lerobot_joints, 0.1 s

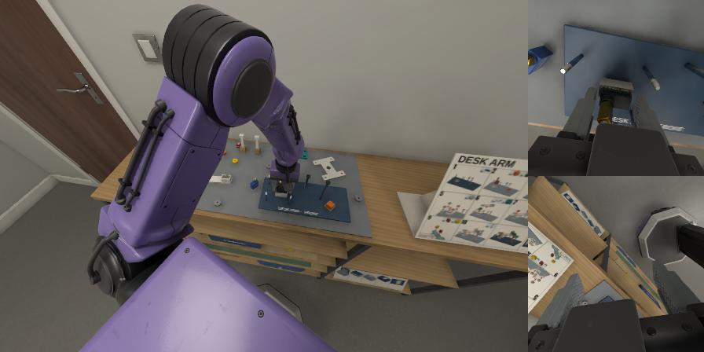R joints 161 73 45 116 69 131 -93, 391 -335 301, 0 0 -100, -99 10 0, 94. L joints 145 -11 3 111 23 -39 31, 467 194 64, 0 0 -100, 41 -91 0, 51. Torso joints 705. Base. Head 34 52. Camera 114 42 614, 52 34 -78, 56 -83 0
{"right_j1.pos": 161.3, "right_j2.pos": 72.5, "right_j3.pos": 44.9, "right_j4.pos": 116.0, "right_j5.pos": 68.8, "right_j6.pos": 131.4, "right_j7.pos": -93.0, "right_grip.pos": 100, "left_j1.pos": 145.0, "left_j2.pos": -10.7, "left_j3.pos": 2.6, "left_j4.pos": 111.4, "left_j5.pos": 23.2, "left_j6.pos": -38.8, "left_j7.pos": 31.2, "left_grip.pos": 54, "t1.pos": 704.9, "forward.pos": 0.0, "left.pos": 0.0, "turn_left.pos": 0.0, "pan.pos": 33.8, "tilt.pos": 51.6}

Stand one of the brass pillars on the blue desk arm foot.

{"right_j1.pos": 161.4, "right_j2.pos": 72.5, "right_j3.pos": 44.9, "right_j4.pos": 116.0, "right_j5.pos": 68.7, "right_j6.pos": 131.4, "right_j7.pos": -93.0, "right_grip.pos": 100, "left_j1.pos": 151.4, "left_j2.pos": -10.2, "left_j3.pos": 2.7, "left_j4.pos": 112.3, "left_j5.pos": 24.0, "left_j6.pos": -45.4, "left_j7.pos": 33.6, "left_grip.pos": 54, "t1.pos": 704.9, "forward.pos": 0.0, "left.pos": 0.0, "turn_left.pos": 0.0, "pan.pos": 33.7, "tilt.pos": 51.6}
